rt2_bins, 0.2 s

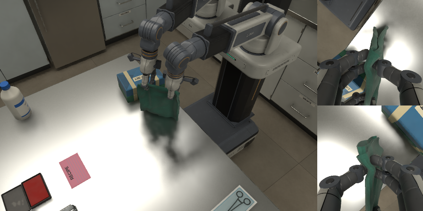R 587 101 1042, 12 3 -99, -78 -62 -12, 0, tips 0 -7 144, 12 7 145, -12 8 145. L 522 186 1043, -15 -22 -96, 77 59 -25, 0, tips 0 7 143, 12 -7 145, -12 -8 145. Camera 963 734 1810, -36 -53 -77, -82 57 0

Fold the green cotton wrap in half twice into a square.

0 136 135 125 129 128 128 255 128 128 128 128 128 128 128 128 128 136 135 126 127 130 128 255 128 128 128 128 128 128 128 128 128
